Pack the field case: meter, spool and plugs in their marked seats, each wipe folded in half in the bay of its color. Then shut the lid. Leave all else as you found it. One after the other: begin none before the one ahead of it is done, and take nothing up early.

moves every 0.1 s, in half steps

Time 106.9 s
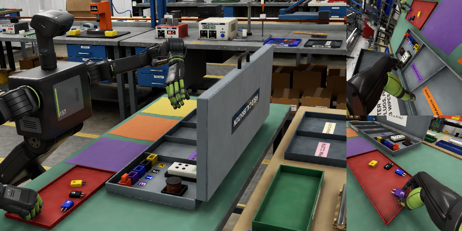C520 R389664515500588547600500501011t516529624i515563625m507545563r490542556l478541552e312619541 L502624631538591483543499590090t515506624i521401626m504400626r487400622l472400605e479601729

R500466503t500508498i501493498r500502499
R500458503t500507498
R502452503497498500500
R508450507494498499500
R520456515488496502500
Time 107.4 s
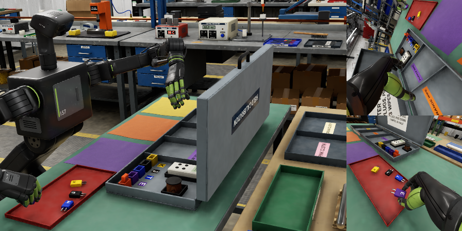C520 R391652515499590545600500502012t515528624i515564625m507545563r490543556l478542551e312618540 L502624631538591483543499590090t515506624i521401626m504400626r487400622l472400605e479601729

R530464525481492502500
R540472532473490501500
R547478537468488502500
R547480540467488501500
R547482540467486501500
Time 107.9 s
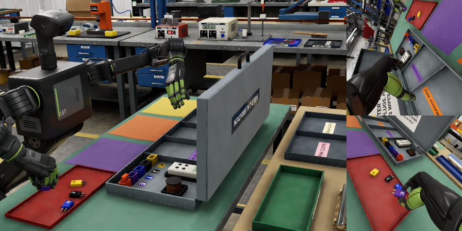C520 R402647523495598519599503512011t515528624i515564625m507545563r490543556l478542551e315616539 L502624631538591483543499590090t515506624i521401626m504400626r487400622l472400605e479601729

R545484538468486498500
R545486538468486495500
R545486538468484495500
R545486538469484494500
R544488539470482491500
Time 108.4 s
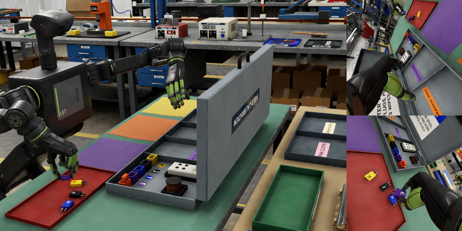C520 R414644531498599489597505525011t515528624i515564625m507545563r490543556l478542551e320613536 L502624631538591483543499590090t515506624i521401626m504400626r487400622l472400605e479601729

R543490538471482490500
R540490535471482490500
R540492535473480488500
R540492535474480487500
R539494533474480487500
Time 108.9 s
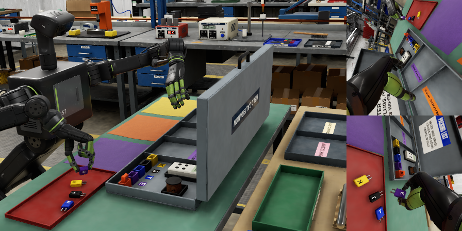C520 R426642539512593465591503541011t515528624i515564625m507545563r490543556l478542551e326610533 L502624631538591483543499590090t515506624i521401626m504400626r487400622l472400605e479601729

R536494533476478486500
R536496533476476483500
R536496533476476483500
R536498533479476483500t501509498i501492498
R536498530479476483500t501508498
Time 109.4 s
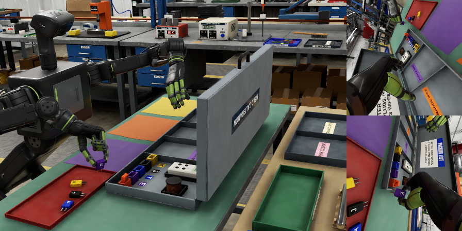C520 R437641547534580451581502559011t515528624i515564625m507545563r490543556l478542551e331608531 L502624631538591483543499590090t515506624i521401626m504400626r487400622l472400605e479601729

R535498528481476482500e516492498
R534498529482476481500e513492497
R534498529482474481500t501509498
R532502528484472482500t501508498
R533502525485472481500
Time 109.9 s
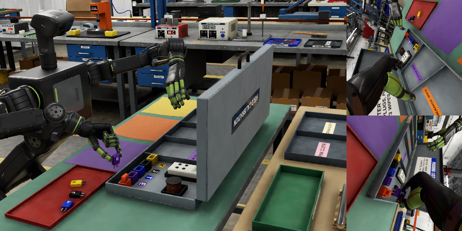C520 R448641554558565450564501577011t516528624i515564625m507545563r490543556l478542551e336607530 L502624631538591483543499590090t515506624i521401626m504400626r487400622l472400605e479601729

R534502524485474481500t501509498
R534504524485474481500t501508498
R529506523488476484500
R522510518490480487500
R514516512493486491500
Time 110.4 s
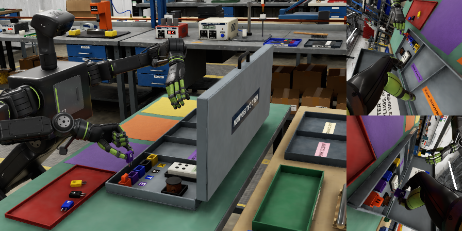C520 R456642559575551457548502588011t516528624i515564625m507545563r490543556l478542551e340608529 L503624631538591483543499590090t515506624i521401626m504400626r487400622l472400605e479601729

R506524508
R501522504
R498516501
R498508501
hold
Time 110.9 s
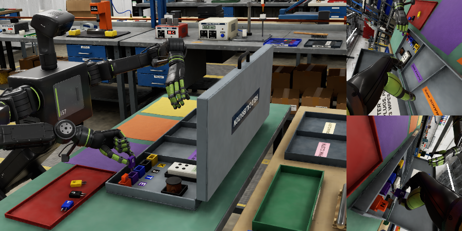C520 R457647560577548459546503589011t516528624i515564625m507545563r490543556l478542551e342610529 L502624631538591483543499590090t515506624i521401626m504400626r487400622l472400605e479601729

hold
hold
R498500501500498500500
R497504500500496500500
R498508497500494500500
R498510497500494500500
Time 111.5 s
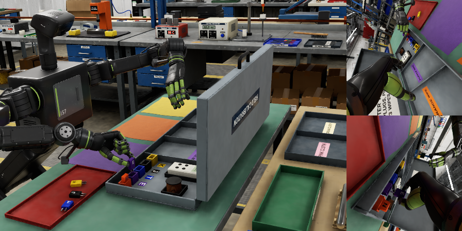C520 R457649559578549462543502590011t516528624i515564625m507545563r490543556l478542551e341610529 L502624631538591483543499590090t515506624i521401626m504400626r487400622l472400605e479601729

R497510500502496499500e498494501
R497510500502496499500
R500510500
R500510500
R498512501
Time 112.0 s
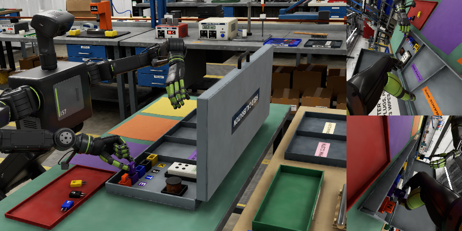C520 R457652559579549464541502591011t516528624i515564625m507545563r490543556l478542551e341609529 L502624631538591483543499590090t515506624i521401626m504400626r487400622l472400605e479601729

R497510502t500507499
R497510502
R500510503
R500510503
R498510501
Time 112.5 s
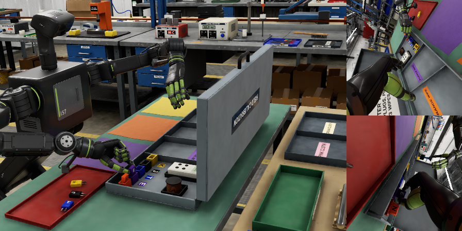C520 R457656559579549464541501591012t516528625i515564625m507545563r490543556l478542551e342611529 L502624631538591483543499590090t515506624i521401626m504400626r487400622l472400605e479601729

R498506501
R498504501
hold
hold
hold
Rt500504499i501496499
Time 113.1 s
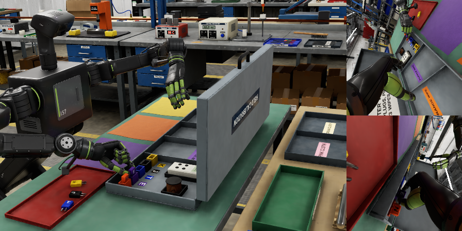C520 R457657559579549464541501591012t516528625i515564625m507545563r490543556l478542551e342612529 L502624631538591483543499590090t515506624i521401626m504400626r487400622l472400605e479601729

Rt500501500i500499500
Rt500498500i500502500
Rt500496500i500504500
hold
Rt500497500m500500501r500499501l500500501
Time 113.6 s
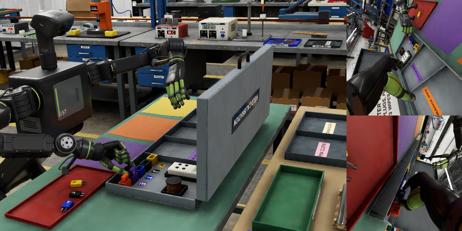C520 R457657559579549464541501591017t516524625i515567625m507545563r490543556l478542551e342612529 L502624631538591483543499590090t515506624i521401626m504400626r487400622l472400605e479601729

Rt500499500i500502500m500499505r500498504l500498504
R498500501m500498507l500499503
Rm500499507r500498506l501498505
Rm499500506r500500504l500500503
Rr500500504l500500503
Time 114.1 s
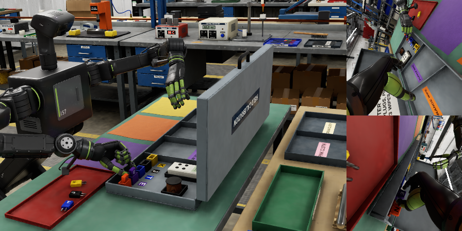C520 R457657559579549464541501591018t515523625i515570625m507543571r490541562l478540556e342612529 L502624631538591483543499590090t515506624i521401626m504400626r487400622l472400605e479601729

Rr500500502l500500502
Rm500500501r500500502
R498494501r500499502l501499502
R498488501
R498480501m500501501
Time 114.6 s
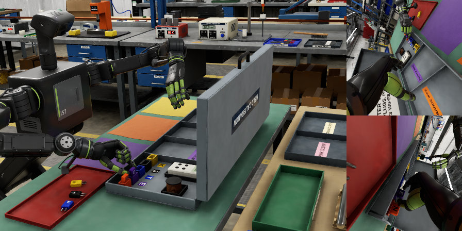C520 R457656559579549464541501591018t515523625i515570625m506543573r490540565l479539559e342611529 L502624631538591483543499590090t515506624i521401626m504400626r487400622l472400605e479601729

R498474501
R497466502
R495456504
R491456502495500504500
R486464498489500509500e492478503
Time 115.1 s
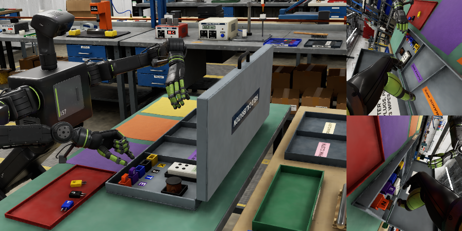C520 R455646559578549463541504591019t515523625i515570625m506544574r490540566l479539559e340608529 L502624631538591483543499590090t515506624i521401626m504400626r487400622l472400605e479601729

R481476495481498515500
R478486492477498519500
R477492487473498521500i500501501
R476494486472498522500
R476494486471498525500
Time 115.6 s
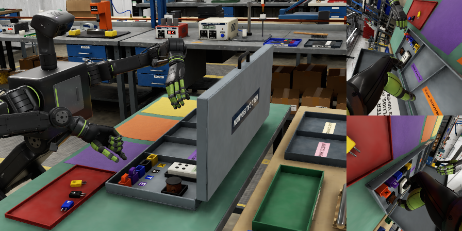C520 R450644556571553453536529589020t515523625i515571626m506544574r490540566l479539559e339604530 L503624631538591483543499590090t515506624i521401626m504400626r487400622l472400605e479601729

R477496487474496526500
R477496487474494526500
R477496487474494526500
R479496486477492526500e518472501
R479498486478490527500
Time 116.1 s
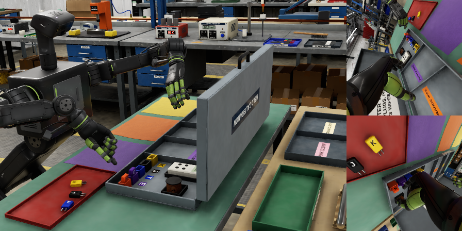C520 R443643551560557444519558579020t515523625i515571626m506544574r490540566l479539559e343598530 L502624631538591483543499590090t515506624i521401626m504400626r487400622l472400605e479601729

R479498486478490527500
R477498487478490527500
R479498486481488528500
R479498486482488529500
R479500486484488528500
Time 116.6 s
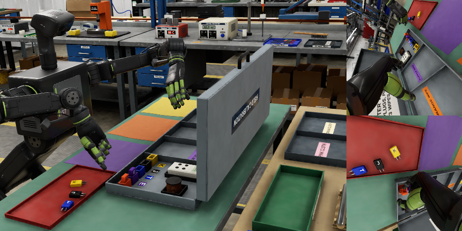C520 R437644546552561440493573568020t515523625i515571626m506544574r490540566l479539559e349593530 L502624631538591483543499590090t515506624i521401626m504400626r487400622l472400605e479601729

R479498486485486530500
R479498486486486531500t500499500
R479498486488486530500e523476507
R479500486488484530500
R479500483489484532500
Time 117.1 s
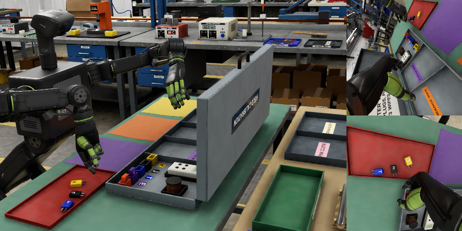C520 R431644542543567439463575556020t515522625i515571626m506544574r490540566l479539559e355588531 L503624632538591483543499590090t515506624i521401626m504400626r487400622l472400605e479601729

R479500486492484532500
R479500486494486531500
R479500486494486531500
R479500486495484532500
R479500483498484532500
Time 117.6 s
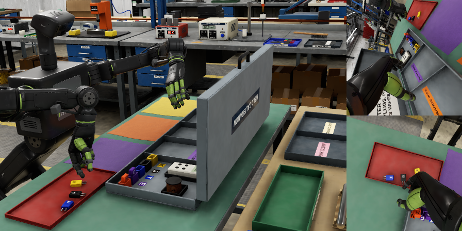C520 R426645538531574441436562545020t515522625i515571626m506544574r490540566l479539559e361585533 L502624632538591483543499590090t515506624i521401626m504400626r487400622l472400605e479601729

R480502485498484532500
R479502486499484531500i500501500
R479502486501486533500
R480502485503486533500e525492509
R482502487505486532500
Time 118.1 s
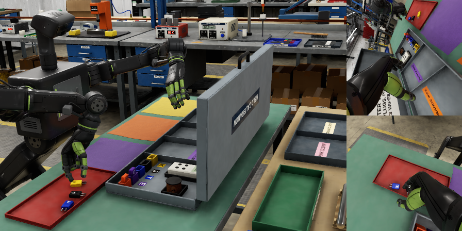C520 R420647534515582446414539534021t515522625i516572626m506544574r490540566l479539559e367584534 L503624632538591483543499590090t515506624i521401626m504400626r487400622l472400605e479601729

R480500485505486532500
R479502483506488533500
R480506485508488532500
R482506487509488531500
R484510487507490528500
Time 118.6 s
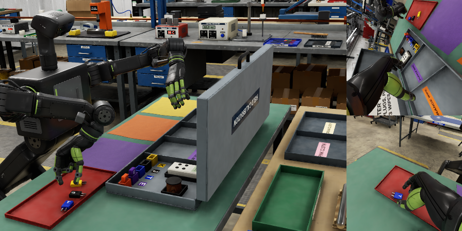C520 R414648530496588453404509525021t515522625i516572626m506544574r490540566l479539559e372584535 L503624631538591483543499590090t515506624i521401626m504400626r487400622l472400605e479601729

R487518490505492522500
R491526495503494513500
R493536498501496507500
R496536498
R498530501500500500500
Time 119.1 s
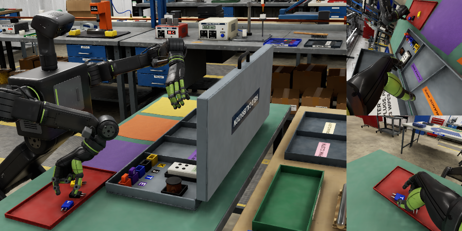C520 R413656528489588454402499521021t515522625i516572626m506544574r490540566l479539559e377588535 L502624632538591483543499590090t515506624i521401626m504400626r487400622l472400605e479601729

R498518501
hold
hold
hold
R498502501
R497508500
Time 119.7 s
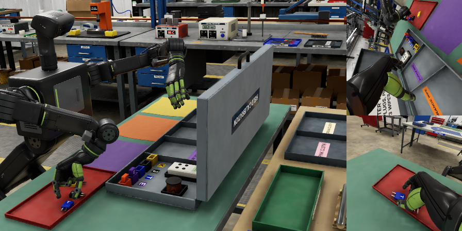C520 R413659528490588454402500522021t515522625i516572626m506544574r490540566l479539559e377590534 L502624632538591483543499590090t515506624i521401626m504400626r487400622l472400605e479601729

R494512499
R493512501e503500500
R494510502
R495508504
R494508502
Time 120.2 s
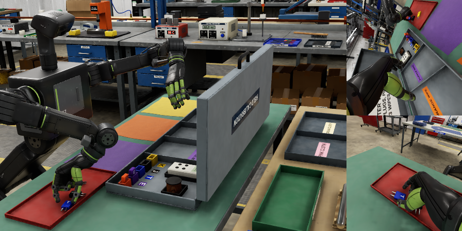C520 R411663528490588454402500522021t515522625i516572626m506544574r490540566l479539559e377590534 L502624632538591483543499590090t515506624i521401626m504400626r487400622l472400605e479601729

R494506502
R494506502
R494506502t499500500
R494506502
R496506501i499500499
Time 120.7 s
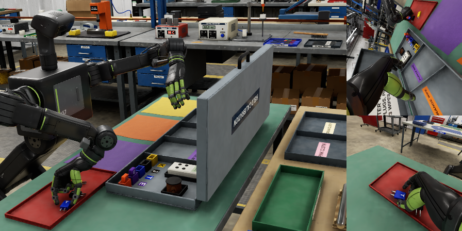C520 R410665529489588454402500522022t515521625i516572626m506544574r490540566l479539559e377591534 L503624632538591483543499590090t515506624i521401626m504400626r487400622l472400605e479601729

hold
hold
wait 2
R500500503500498500500
R499500506500494500500
R498500507500492500500
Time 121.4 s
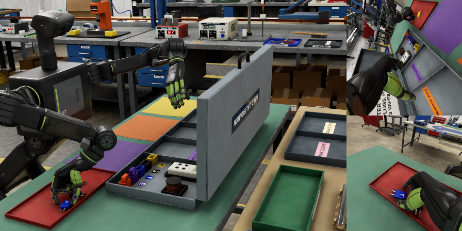C520 R410665529490588454402500521022t516522625i515572625m506544574r490540566l479539559e377591534 L503624632538591483543499590090t515506624i521401626m504400626r487400622l472400605e479601729

R498500507500494500500t498505499i500496500
R501500504
R502500503t498510500i500491501
R504500502t499504499i500496499
Rt501511498i502487497m500500498r500501498l500500498
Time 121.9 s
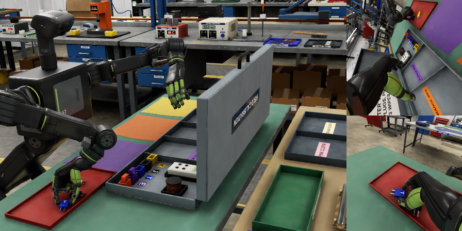C520 R411665530491588453401500517013t515529624i515569626m506544574r490540566l479539559e377591534 L502624632538591483543499590090t515506624i521401626m504400626r487400622l472400605e479601729

R503502500t502519494i503478493m500500497r500500497
Rt501520494i503479494m500500497r500500497l501500497
Rm500500497r500500497
Rt501518494m500500497r500500497l501501498
Rm500500497r500500497l500500498
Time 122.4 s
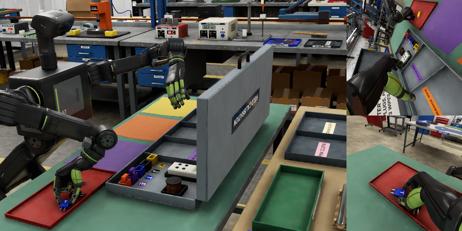C520 R411665530492588453401500517009t516531624i516566625m506544570r490540561l479539556e378591534 L502624632538591483543499590090t515506624i521401626m504400626r487400622l472400605e479601729

Rm500500497r500500497l500500498
hold
R500496500500498500500m500500497r500501497l500501498
R500492500
R500486500500500500500t501516495i502484495m500500497l500501498
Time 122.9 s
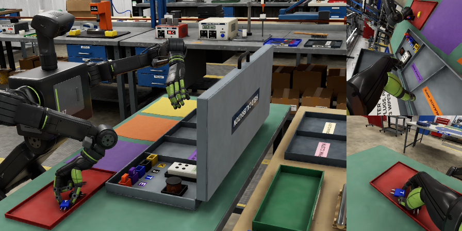C520 R411664530492588453401500516009t516531624i516566625m506544565r490541557l479540553e378591534 L503624631538591483543499590090t515506624i521401626m504400626r487400622l472400605e479601729

R498478501t500510497i501490497r500501499
R498468501t500508498i501492498m500501498l500501499
R497458502i501491498r500501499l500501499
R500452503499500498500t500508498r499501499
R501450504499502496500r499501499
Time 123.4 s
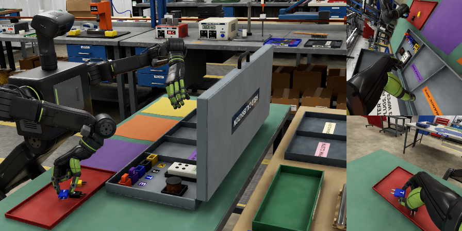C520 R412655530493588453401501517011t515530624i515566625m506545563r490542556l478542551e375588534 L502624632538591483543499590090t515506624i521401626m504400626r487400622l472400605e479601729

R506458508498506488500
R510468510496510482500
R514480514493512475500
R516488518492514471500e486488501
R518488519492514468500
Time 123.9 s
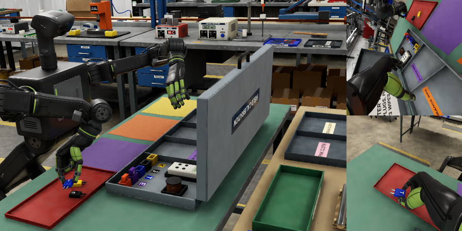C520 R416649533506586449406522526011t515530624i515566625m506545563r490542556l478542551e371584534 L503624632538591483543499590090t515506624i521401626m504400626r487400622l472400605e479601729

R518488519494514469500
R518490519494514469500
R519492521495516468500
R519490521497516467500
R519490521498514468500
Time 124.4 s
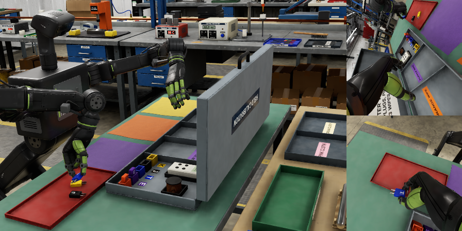C520 R422646538523579443421549537011t515530624i515566625m506545563r490542556l478542551e366583534 L503624632538591483543499590090t515506624i521401626m504400626r487400622l472400605e479601729

R518490519498516468500
R518492519498516468500
R519492521501516469500
R519492521504516469500
R518492519504516469500
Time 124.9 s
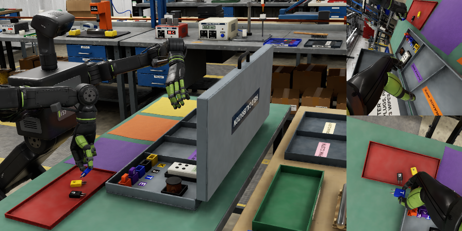C520 R427644542534572439442567546011t515530624i515566625m506545563r490542556l478542551e361584533 L503624632538591483543499590090t515506624i521401626m504400626r487400622l472400605e479601729

R518492519505516468500e480502498
R521492519506516469500
R521494519508516471500
R521494519509514470500
R521494519511514468500
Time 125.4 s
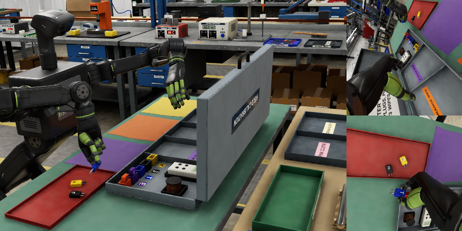C520 R434642547545564437473576559011t515530624i515566625m506545563r490542556l478542551e357586532 L503624632538591483543499590090t515506624i521401626m504400626r487400622l472400605e479601729

R521494519512514470500
R518494519513514472500
R521494519513514472500
R521496519515514470500
R521496519518512471500
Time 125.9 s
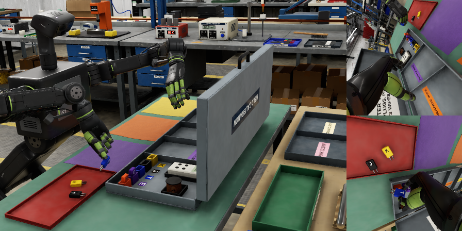C520 R440642552552559438499573569011t515530624i515566625m506545563r490542556l478542551e353590531 L502624632538591483543499590090t515506624i521401626m504400626r487400622l472400605e479601729

R521496519519512472500i501491498r500501500
R521494519519512472500
R521494519519510472500
R521496519520508474500e483514498
R521498519523508474500e484514500
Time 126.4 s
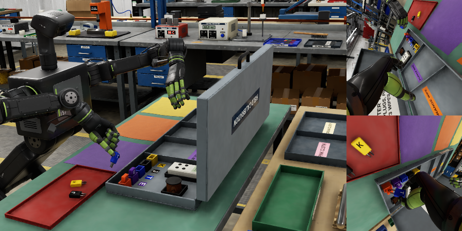C520 R446641558561556443525554580011t515530624i515566626m506545563r490543556l478542551e349594530 L503624632538591483543499590090t515506624i521401626m504400626r487400622l472400605e479601729

R521496519523508474500
R521498519524506476500t500510498i501490498
R523498520524504476500t500508498i501491498
R523498520525502477500
R523498520527502476500
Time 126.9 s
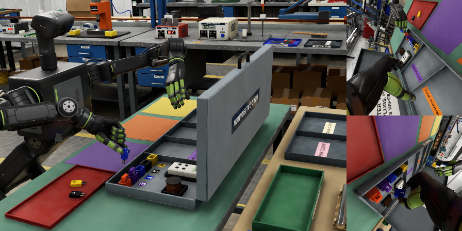C520 R453641563570554453539527588011t515530624i515566626m506545563r490543556l478542551e346600529 L503624631538591483543499590090t515506624i521401626m504400626r487400622l472400605e479601729

R522498518527502476500
R523500520528500478500t501511497i502489497
R523500520528498478500t501509498i502491498
R519504518525498480500i502490497
R514510514519500485500t501512497i502488497
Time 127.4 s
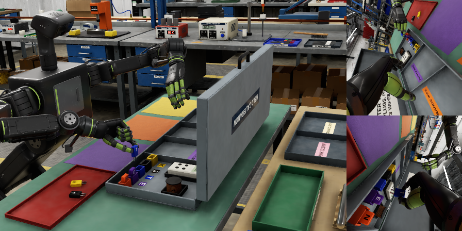C520 R459641568579550465541499591011t515530624i516566626m506545563r490543556l478542551e346606528 L502624631538591483543499590090t515506624i521401626m504400626r487400622l472400605e479601729

R509518508513500490500t500509498i500492498
R504524505505500493500
R500522503
R500516503e500520497
R498508501e499514498
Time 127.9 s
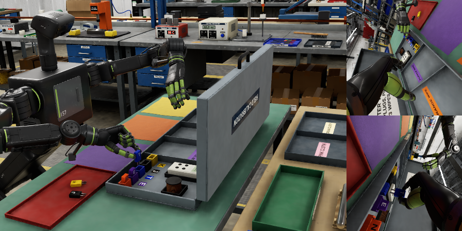C520 R461647569582547467541492591011t515530624i515566626m506545563r490543556l478542551e347612528 L502624632538591483543499590090t515506624i521401626m504400626r487400622l472400605e479601729

R498502501e500508500
hold
hold
R500500503
R500506503502498499500
R500510503
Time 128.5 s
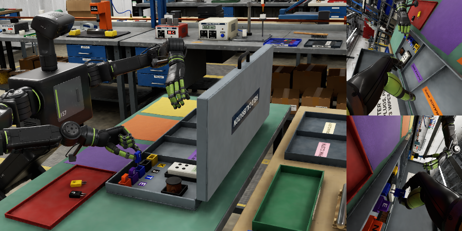C520 R461648569582547468540491591011t515530624i515566626m506545563r490543556l478542551e347614528 L503624632538591483543499590090t515506624i521401626m504400626r487400622l472400605e479602729

R500512503
R500512503e501518502
R498512501e498520501
R499512498e498516501
R500512500
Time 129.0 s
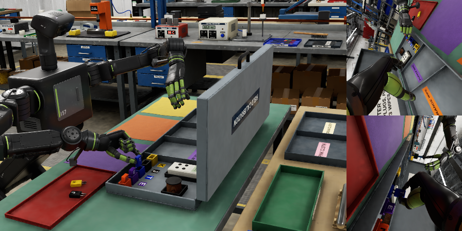C520 R461651569582547468540491591011t515530624i515566626m506545563r490543556l478542551e347617528 L502624631538591483543499590090t515506624i521401626m504400626r487400622l472400605e479601729

R498512501
R497510502
R498510501
R498512501e500518503
R498510501e500518503
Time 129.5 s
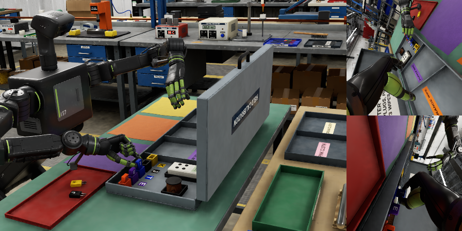C520 R461655569582547468540491591011t515530624i515566626m506545563r490543556l478542551e347621528 L502624631538591483543499590090t515506624i521401626m504400626r487400622l472400605e479601729

R498506501e498512501
hold
hold
hold
Rt500507498i501494499
Rt500502499i500498499
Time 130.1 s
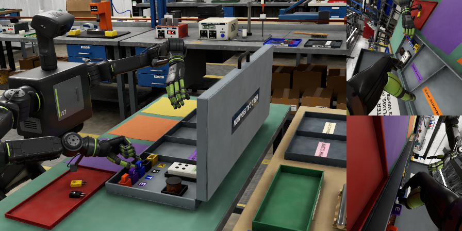C520 R461656569582547468540491591011t515530624i515566626m506545563r490543556l478542551e346622529 L502624632538591483543499590090t515506624i521401626m504400626r487400622l472400605e479601729

Rt500499500i500501500
Rt500497500i500503500
Rt500495500i500505500
hold
Rt500496500i500501500m500499504r500498504l500499503
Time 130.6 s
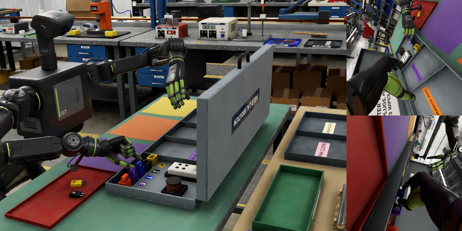C520 R461656569582547468540491591018t515525624i515571626m506545563r490543556l478542551e346622529 L502624631538591483543499590090t515506624i521401626m504400626r487400622l472400605e479601729

Rm500499506r500499503
Rm500500506r500498507l501498506
Rm500500506
Rm500500502r500499505l501499504
Rm500500502r500500502
